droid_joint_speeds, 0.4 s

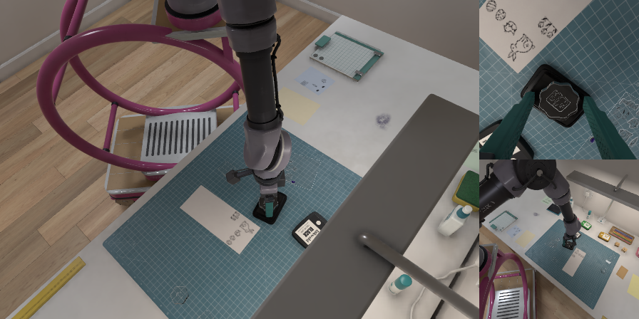R joints 71 59 -3 102 1 22 -85, 378 -634 36, 0 0 -100, 0 100 0, 65. Camera 350 -1023 857, -4 54 -84, 100 -5 -8

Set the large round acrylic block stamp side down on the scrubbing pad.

[0.00, 0.01, 0.00, -0.01, 0.00, 0.01, 0.00, 0.25]
